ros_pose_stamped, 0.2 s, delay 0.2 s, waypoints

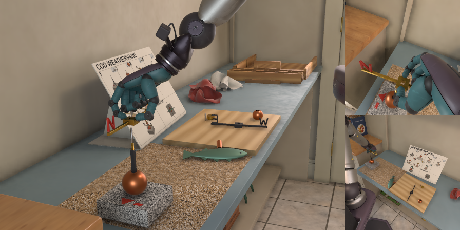R 656 164 1004, 18 38 -91, 92 -40 1, 12, tips 17 28 107, 18 65 108, 6 45 62, -10 43 56, -22 42 51. Base. Camera 557 988 1257, 1 -96 -28, -100 0 -3
pose: {position: {x: 0.6560, y: 0.1643, z: 1.0039}, orientation: {x: -0.816, y: -0.537, z: -0.182, w: 0.113}}
gripper: {position: 0.0117}
thumb: {thumb_x: 0.0171, thumb_y: 0.0284, thumb_z: 0.1066}
index: {index_x: 0.0180, index_y: 0.0648, index_z: 0.1083}
middle: {middle_x: 0.0061, middle_y: 0.0453, middle_z: 0.0624}
ring: {ring_x: -0.0099, ring_y: 0.0432, ring_z: 0.0556}
little: {little_x: -0.0218, little_y: 0.0421, little_z: 0.0508}
base: {forward: 0.0000, left: 0.0000, turn_left: 0.000}

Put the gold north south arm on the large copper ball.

pose: {position: {x: 0.6577, y: 0.1685, z: 0.9878}, orientation: {x: -0.814, y: -0.537, z: -0.190, w: 0.116}}
gripper: {position: 0.0000}
thumb: {thumb_x: 0.0176, thumb_y: 0.0379, thumb_z: 0.1019}
index: {index_x: 0.0194, index_y: 0.0550, index_z: 0.1029}
middle: {middle_x: 0.0061, middle_y: 0.0440, middle_z: 0.0638}
ring: {ring_x: -0.0100, ring_y: 0.0435, ring_z: 0.0554}
little: {little_x: -0.0213, little_y: 0.0417, little_z: 0.0511}
base: {forward: 0.0002, left: 0.0001, turn_left: 0.000}
